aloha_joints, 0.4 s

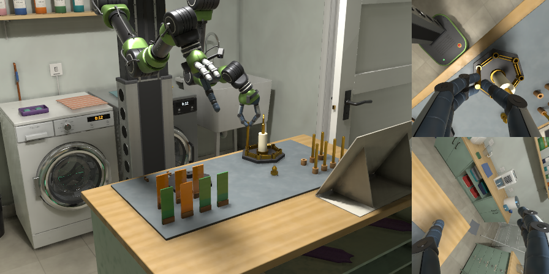R joints 2 51 73 15 -107 23, 845 -225 1294, 80 -4 -59, 53 -42 74, 126, tips 0 -75 146, 12 74 147, -12 74 147. L joints -4 -19 126 -31 -81 -133, 378 261 1002, -2 2 -100, 69 72 0, 1, tips 0 9 146, 12 -9 147, -12 -9 146. Torso joints 787. Base. Camera 1845 -883 1573, -80 50 -32, 54 84 -2
[-0.061, -0.335, 2.203, -0.538, -1.409, -2.326, 0.00, 0.000, 0.009, 0.146, 0.012, -0.009, 0.147, -0.012, -0.009, 0.146, 0.040, 0.885, 1.276, 0.262, -1.869, 0.400, 1.00, 0.000, -0.075, 0.146, 0.012, 0.074, 0.147, -0.012, 0.074, 0.147, 0.787, 0.000, 0.000, 0.000]

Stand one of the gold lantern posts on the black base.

[-0.062, -0.340, 2.184, -0.540, -1.388, -2.313, 0.02, 0.000, 0.011, 0.146, 0.012, -0.010, 0.147, -0.012, -0.010, 0.146, 0.039, 0.886, 1.276, 0.261, -1.869, 0.400, 1.00, 0.000, -0.075, 0.146, 0.012, 0.074, 0.147, -0.012, 0.074, 0.147, 0.787, 0.000, 0.000, 0.000]
